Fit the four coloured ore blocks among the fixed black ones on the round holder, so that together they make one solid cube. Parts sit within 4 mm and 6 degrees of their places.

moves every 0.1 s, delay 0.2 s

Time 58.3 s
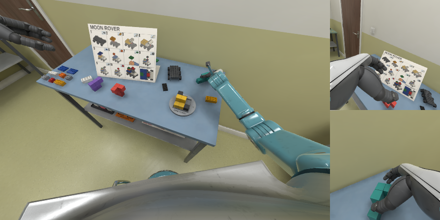C557 R571613392469564570591500541070t515504625i521590626m504587625e589589280 L416535332566558548559500419069t515495624i521412625m504411626e367529227

R499504503t500503500i500497500m500495500
R499502502t500503500m500495500
Rt500504500i500497500m500495500
Ri500497500m500495500
Rt500504500i500497500m500495500
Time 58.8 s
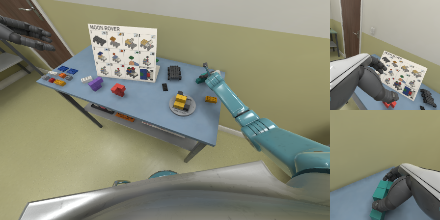C557 R569616395469564570592500540060t515508625i521586626m504579625e586589282 L416535332566558548559500419069t515495624i521412625m504411626e367529227

Rt500499500i500496500m499500500
Ri500496500m500501500
Ri500496500
Ri500495500
Ri500494500
Ri500494500
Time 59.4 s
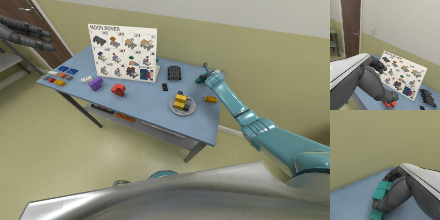C557 R569616395469564570592500540056t515508625i521580626m504578626e586589282 L416535332566558548559500419069t515495624i521412625m504411626e367529227

Ri500498500m500499500
Rt500507500i500496499m500497499
Rt501515499i500492498m500495499
Rt501519498i500489497m500494498
Rm500495499
Rt501519498i499487498m500493499
hold
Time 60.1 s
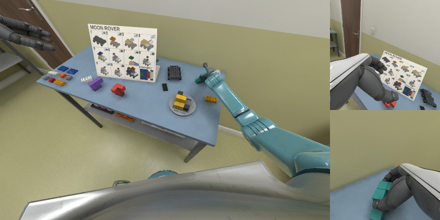C557 R569616395469564570592500540051t515510625i521575625m504576625e586589282 L416535332566558548559500419069t515495624i521412625m504411626e367529227

Rt501518498
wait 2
R499495500
R497489501
R491481502501498500500
R484476502500496500500
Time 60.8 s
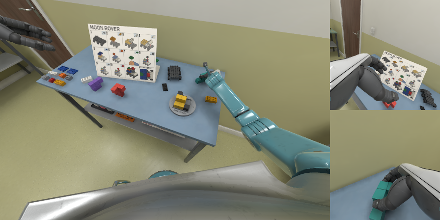C557 R569615395469564570592500540050t515510625i521575625m504576625e586589282 L416535332566558548559500419069t515495624i521412625m504411626e367529227

R482477497500491500500
R484483491500485501500
R487490487500482501500e526494491
R489491486500481500500
R490493485500481500500
